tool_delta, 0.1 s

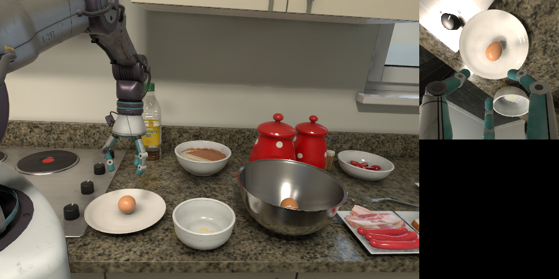R -174 316 645, -1 99 -14, 95 5 30, 66, tips 0 -40 124, 34 20 123, -34 19 123. Camera 458, 2 35 94, 100 -6 0

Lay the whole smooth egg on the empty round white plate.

done
